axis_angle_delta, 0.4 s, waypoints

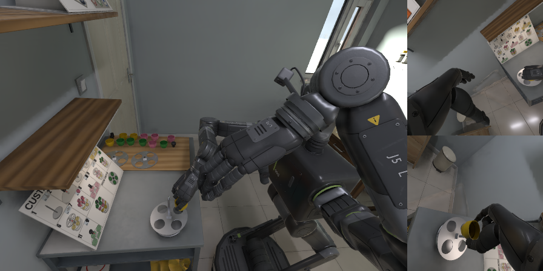R 498 26 174, 29 -19 -94, 54 84 0, 28, tips 15 17 124, 15 76 126, 6 44 63, -11 42 56, -22 42 51. L 421 247 528, 0 0 -100, -100 0 0, 96, tips 15 12 123, 21 -106 124, 4 -106 125, -13 -107 122, -28 -104 102. Base. Camera 540 467 783, -18 -81 -56, -98 16 9

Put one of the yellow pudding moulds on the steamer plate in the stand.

right position: 1.7 1.6 -7.8; rotation: 0.70 -0.62 0.35 0.4; gripper: 1.3; thumb: 0.0 1.0 -0.1; index: 0.1 -1.1 -0.1; middle: 0.0 0.0 0.0; ring: 0.0 0.0 0.0; little: 0.0 0.0 0.0
left position: 0.0 -0.1 0.0
